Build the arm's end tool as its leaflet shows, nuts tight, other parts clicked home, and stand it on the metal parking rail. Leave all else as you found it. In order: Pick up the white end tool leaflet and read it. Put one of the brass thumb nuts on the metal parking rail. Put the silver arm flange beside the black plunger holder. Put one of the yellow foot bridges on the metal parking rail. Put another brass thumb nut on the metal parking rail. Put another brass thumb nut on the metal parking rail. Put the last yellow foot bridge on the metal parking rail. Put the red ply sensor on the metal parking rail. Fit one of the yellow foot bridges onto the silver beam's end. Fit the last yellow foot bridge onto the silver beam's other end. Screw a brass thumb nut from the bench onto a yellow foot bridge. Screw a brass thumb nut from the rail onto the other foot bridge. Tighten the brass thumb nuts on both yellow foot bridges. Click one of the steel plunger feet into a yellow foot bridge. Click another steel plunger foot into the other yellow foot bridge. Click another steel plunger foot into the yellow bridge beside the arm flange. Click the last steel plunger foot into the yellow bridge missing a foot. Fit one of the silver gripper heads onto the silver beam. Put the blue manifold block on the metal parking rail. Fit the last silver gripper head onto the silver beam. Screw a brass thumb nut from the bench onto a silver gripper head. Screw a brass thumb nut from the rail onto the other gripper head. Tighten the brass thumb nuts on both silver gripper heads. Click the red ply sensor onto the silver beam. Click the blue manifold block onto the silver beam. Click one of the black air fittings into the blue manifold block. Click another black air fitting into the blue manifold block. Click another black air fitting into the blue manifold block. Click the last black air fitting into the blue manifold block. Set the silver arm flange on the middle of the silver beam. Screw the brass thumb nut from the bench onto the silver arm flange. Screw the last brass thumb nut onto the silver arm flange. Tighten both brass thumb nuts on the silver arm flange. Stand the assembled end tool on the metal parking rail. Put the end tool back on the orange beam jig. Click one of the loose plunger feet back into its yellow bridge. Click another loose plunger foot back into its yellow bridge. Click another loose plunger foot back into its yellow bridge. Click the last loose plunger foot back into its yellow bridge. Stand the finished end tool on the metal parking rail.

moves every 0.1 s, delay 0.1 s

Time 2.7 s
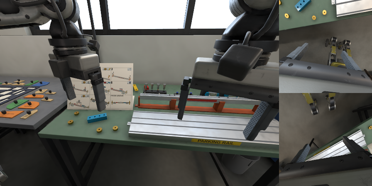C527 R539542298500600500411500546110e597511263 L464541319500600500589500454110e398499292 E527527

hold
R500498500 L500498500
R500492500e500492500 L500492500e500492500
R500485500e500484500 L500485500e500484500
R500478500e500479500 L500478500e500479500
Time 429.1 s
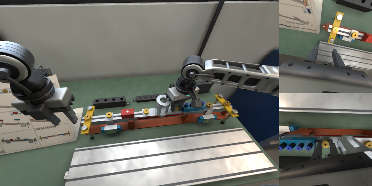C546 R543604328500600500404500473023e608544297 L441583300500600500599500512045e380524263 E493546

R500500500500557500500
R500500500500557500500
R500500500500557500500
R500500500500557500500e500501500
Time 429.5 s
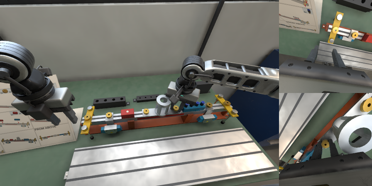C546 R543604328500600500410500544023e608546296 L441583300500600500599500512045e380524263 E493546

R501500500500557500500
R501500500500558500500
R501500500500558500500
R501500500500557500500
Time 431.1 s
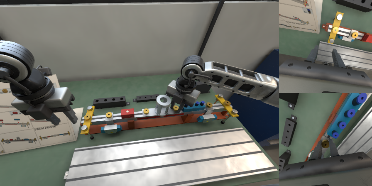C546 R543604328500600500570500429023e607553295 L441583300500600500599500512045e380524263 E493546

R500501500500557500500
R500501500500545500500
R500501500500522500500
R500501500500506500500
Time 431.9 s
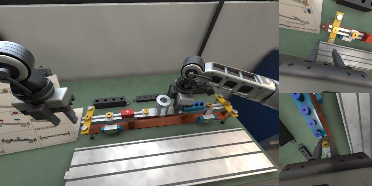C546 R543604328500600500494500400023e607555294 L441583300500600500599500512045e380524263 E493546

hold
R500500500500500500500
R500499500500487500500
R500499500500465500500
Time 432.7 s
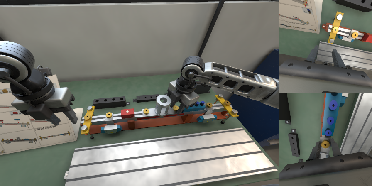C546 R543604328500600500557500418033e607554295 L441583300500600500599500512045e380524263 E493546

R500500500500442500500
R500500500500442500500e501492502
R500500500500442500500
R500500500500442500500
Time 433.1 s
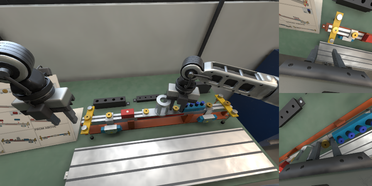C546 R543604328500600500599500489033e607551296 L441583300500600500599500512045e380524263 E493546

R500500500500442500500
R500500500500442500500
R500500500500442500500
R500500500500442500500
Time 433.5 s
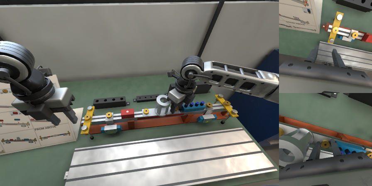C546 R543604328501600500573499568033e607550296 L441583300500600500599500512045e380524263 E493546

R500500500500442500500
R500500500500442500500
R500500500500442500500
R500500500500443500500
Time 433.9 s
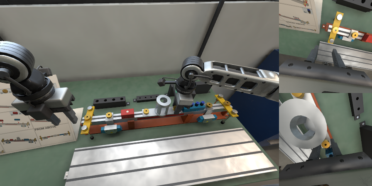C546 R543604328501600500507500600033e608548296 L441583300500600500599500512045e380524263 E493546

R500500500500443500500e501493501
R500500500500442500500
R500499500500442500500
R500500500499442500500
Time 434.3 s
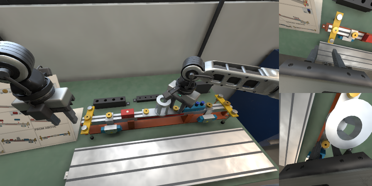C546 R543604328500600501423499563033e608546296 L441583300500600500599500512045e380524263 E493546

R500500500499442500500
R500500500500442500500
R500500500501442500500
R500500500500442500500
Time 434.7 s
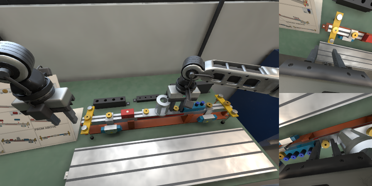C546 R543604327499600500401499483033e608545296 L441583300500600500599500512045e380524263 E493546

R500500500500455500500
R500500500500478500500
R500500500500494500500
hold
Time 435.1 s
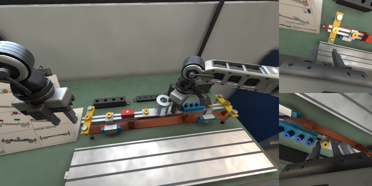C546 R543604327499600500430499429033e608544297 L441583300500600500599500512045e380524263 E493546

hold
R500500500500500500467
hold
hold
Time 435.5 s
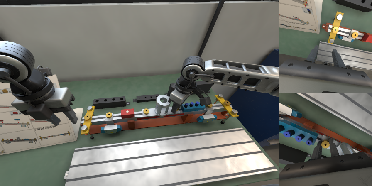C546 R543604328499600500430499428023e608544297 L441583300500600500599500512045e380524263 E493546

hold
R500500500500512500500
R500500500500533500500e499498501
R500500500500548500500
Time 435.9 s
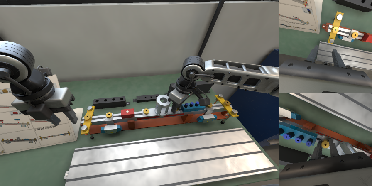C546 R543604328499600500422499438023e608544297 L441583300500600500599500512045e380524263 E493546

R500500500500553500500
R500500500500554500500
R500500500500554500500
R500500500500554500500
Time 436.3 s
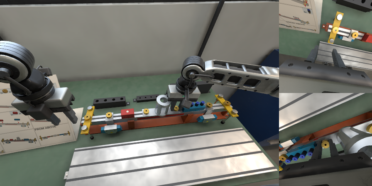C546 R543604328500600500401499511023e608545296 L441583300500600500599500512045e380524263 E493546

R500500500500553500500
R500500500500553500500
R501500500500554500500
R501500500500554500500e500500500
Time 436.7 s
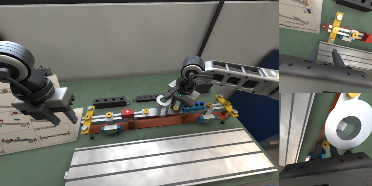C546 R543604328500600501438500578023e608547296 L441583300500600500599500512045e380524263 E493546

R501500500500554500500
R501500500500554500500
R501500500500554500500
R501500500500554500500
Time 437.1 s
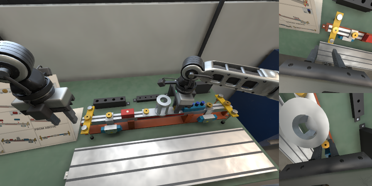C546 R543604328500600500512500599023e608548296 L441583300500600500599500512045e380524263 E493546

R501500500500554500500
R501500500500553500500
R501500500500553500500
R501500500500554500500
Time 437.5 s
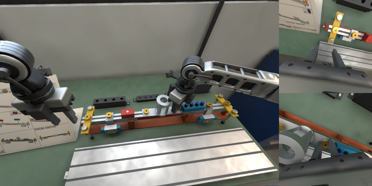C546 R543604328500600500579500561023e607550296 L441583300500600500599500512045e380524263 E493546

R500500500500555500500e500501500
R500500500500552500500
R500500500500547500500
R500500500500544500500
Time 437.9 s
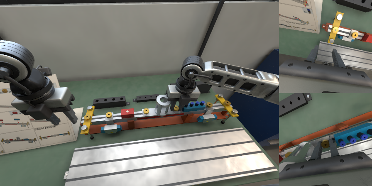C546 R543604328500600500600500491025e607551296 L441583300500600500599500512045e380524263 E493546

R501500500500543500500
R501500500500542500500
R500500500500541500500
R500500500499541500500
